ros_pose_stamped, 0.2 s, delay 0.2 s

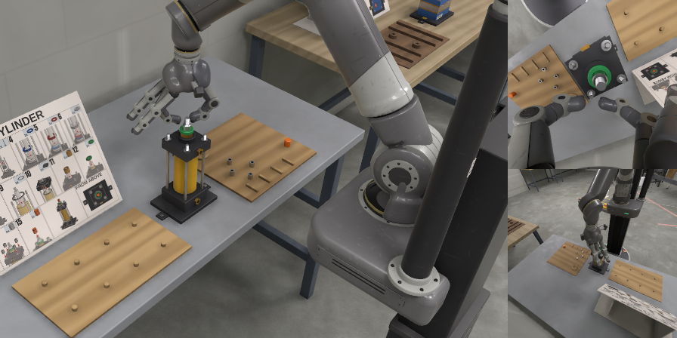R 623 2 216, 0 0 -100, 53 85 0, 20, tips 0 -23 157, 30 124 157, 0 20 160, -30 124 157. Base. Camera -253 967 1101, 44 -65 -62, -78 -62 10
pose: {position: {x: 0.6233, y: 0.0020, z: 0.2160}, orientation: {x: 0.277, y: 0.961, z: -0.002, w: 0.000}}
gripper: {position: 0.0197}
thumb: {thumb_x: 0.0000, thumb_y: -0.0229, thumb_z: 0.1575}
index: {index_x: 0.0303, index_y: 0.1244, index_z: 0.1571}
middle: {middle_x: 0.0000, middle_y: 0.0201, middle_z: 0.1598}
ring: {ring_x: -0.0303, ring_y: 0.1242, ring_z: 0.1571}
base: {forward: 0.0000, left: 0.0000, turn_left: 0.000}

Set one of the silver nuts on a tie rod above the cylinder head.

pose: {position: {x: 0.6232, y: 0.0022, z: 0.2221}, orientation: {x: 0.277, y: 0.961, z: -0.002, w: 0.000}}
gripper: {position: 0.0196}
thumb: {thumb_x: 0.0000, thumb_y: -0.0224, thumb_z: 0.1575}
index: {index_x: 0.0303, index_y: 0.1243, index_z: 0.1572}
middle: {middle_x: 0.0000, middle_y: 0.0202, middle_z: 0.1597}
